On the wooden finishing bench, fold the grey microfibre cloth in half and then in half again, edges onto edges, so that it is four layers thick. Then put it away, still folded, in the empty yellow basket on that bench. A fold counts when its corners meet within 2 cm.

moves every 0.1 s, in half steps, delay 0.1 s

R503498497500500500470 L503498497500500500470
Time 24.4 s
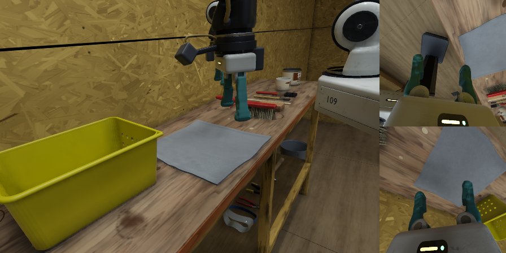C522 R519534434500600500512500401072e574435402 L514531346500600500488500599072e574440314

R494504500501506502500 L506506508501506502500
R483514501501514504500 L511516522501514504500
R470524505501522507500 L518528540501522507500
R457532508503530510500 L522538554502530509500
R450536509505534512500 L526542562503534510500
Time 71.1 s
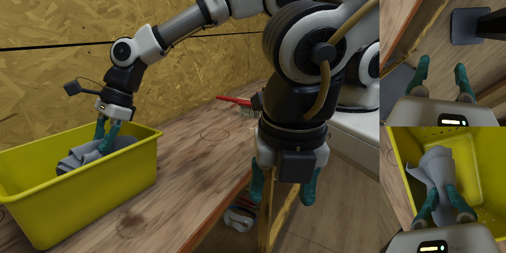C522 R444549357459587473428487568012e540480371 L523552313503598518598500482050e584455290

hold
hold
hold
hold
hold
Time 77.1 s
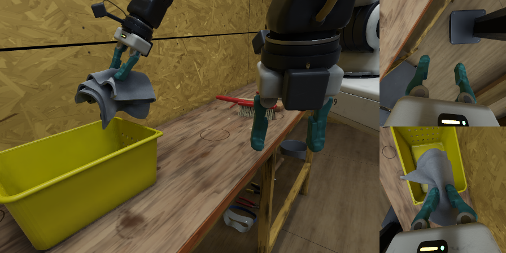C522 R455515380446583484431468565011e555444379 L523532313504598518598500482050e584435290

R594504559496498493500
R596512558495500491500
R595522556492500491500
R592532553492500491500
R592540550491500489500
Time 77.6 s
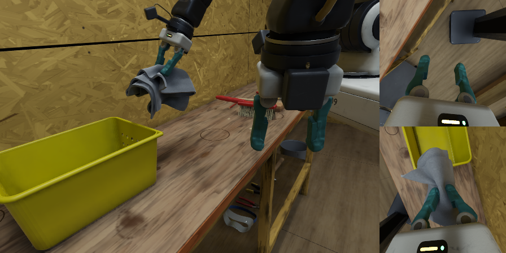C522 R481519396451585480430475567011e572435388 L523532313503598518598500482050e584435289

R591546549491500489500
R593546548491500489500
R590550547491498489500
R586554543491500489500
R573566537491500489500
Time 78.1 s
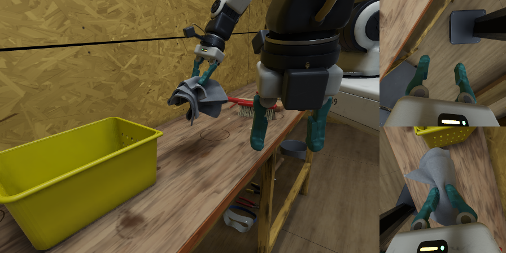C522 R503531409458587473428486568010e575434393 L523532313503598518598500482050e584435289

R561574529494500490500
R544564521495500491500
R529548512496500495500
R517526504
R508508501
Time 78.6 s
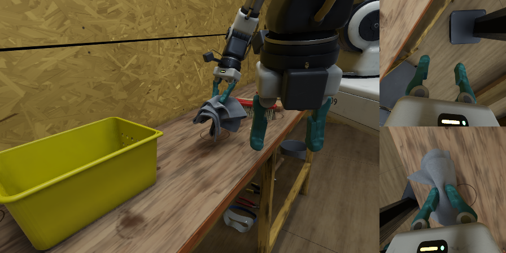C522 R515547415464588468427495568010e565438397 L523532313503598517598500482050e584435289

hold
hold
hold
hold
hold
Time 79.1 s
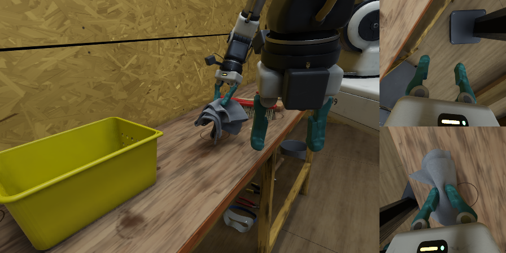C522 R515547415464588469427494568010e565438397 L523532313503598517598500482050e584435289

hold
hold
hold
R500498497
hold
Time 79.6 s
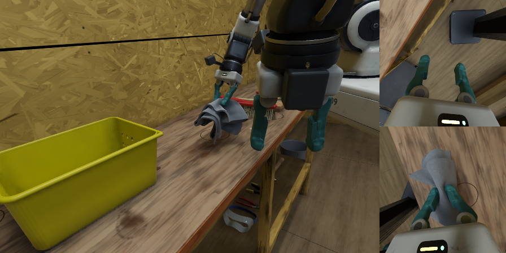C522 R515547415464588469427494568010e565438397 L523532313503598517598500482050e584435290

hold
hold
hold
hold
hold
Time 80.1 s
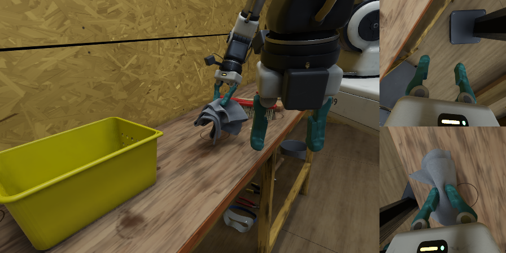C522 R515547415464588469427494568010e565438397 L523532313503598517598500482050e584435290

hold
hold
hold
R497518505
R489538512501500502500
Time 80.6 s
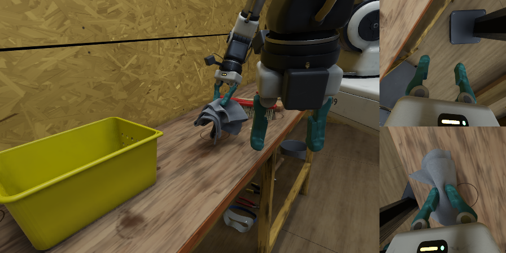C522 R515548415464588469427494568010e564439397 L523532313503598517598500482050e584435290

R478546521504500502500
R471542527507502505500
R466534531508502509500
R463528537509500511500e463532515
R461524541509500511500
